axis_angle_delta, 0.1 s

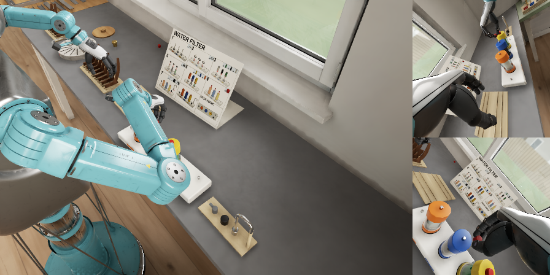R 414 -100 213, -1 0 -100, 97 23 -1, 8, tips 15 34 124, 24 55 125, 6 59 125. L 422 253 234, 0 0 -100, -58 82 0, 62, tips 15 -8 125, 24 -85 126, 6 -85 126. Base. Camera 2 -773 948, 48 49 -73, 71 -70 0

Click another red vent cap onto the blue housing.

right position: -0.4 1.6 -1.4; rotation: -0.04 -0.08 1.00 1.6; gripper: 0.0; thumb: 0.0 1.1 -0.3; index: -0.1 -0.5 -0.2; middle: 0.0 -0.7 -0.3
left position: 0.0 0.0 0.0; thumb: 0.0 0.0 0.0; index: 0.0 -0.1 0.0; middle: 0.0 0.0 0.0
base: 0.0 0.0 0.0
